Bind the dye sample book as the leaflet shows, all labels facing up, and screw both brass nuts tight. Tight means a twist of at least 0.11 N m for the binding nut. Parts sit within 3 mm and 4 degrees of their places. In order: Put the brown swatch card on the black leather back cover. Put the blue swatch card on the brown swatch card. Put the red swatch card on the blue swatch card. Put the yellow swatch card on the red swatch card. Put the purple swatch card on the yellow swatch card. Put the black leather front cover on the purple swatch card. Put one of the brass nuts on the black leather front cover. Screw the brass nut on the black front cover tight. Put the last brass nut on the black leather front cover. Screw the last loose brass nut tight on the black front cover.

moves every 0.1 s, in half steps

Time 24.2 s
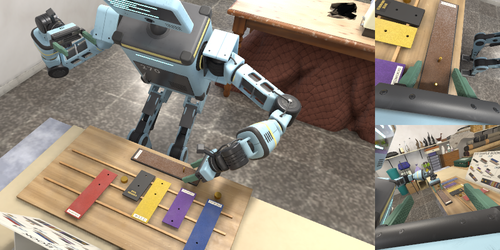C541 R418657528573507432432503427110e366723597 L522733451439575527540500592074e608687493

L500498500
L500496500
L500486500
L500472500
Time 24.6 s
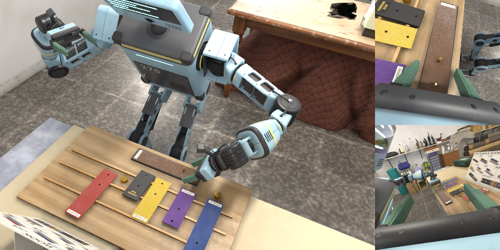C541 R418657528573507432432503427110e366723597 L522731451439575527540500592076e608687493

L500460496500496500500
L500452490500490500500
L500452478500480500500
L500454466500470502500
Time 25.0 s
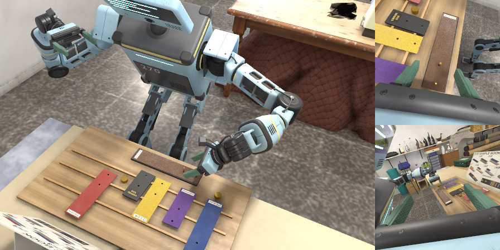C541 R418657528573507432432503427110e366723597 L522722449437575522533500594076e609684494

L500466454502464502500
L500474442500462502504
L501484434500462500500
L503492432500462500500
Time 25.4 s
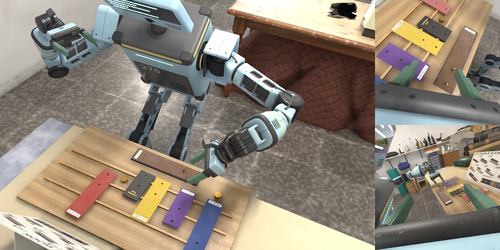C541 R418657528573507432432503427110e366723597 L522716437433574504506500600080e609683493

L503496432500462502500
L503498432498462502500
L503500432498462502500e490494490
L505500432500462500500
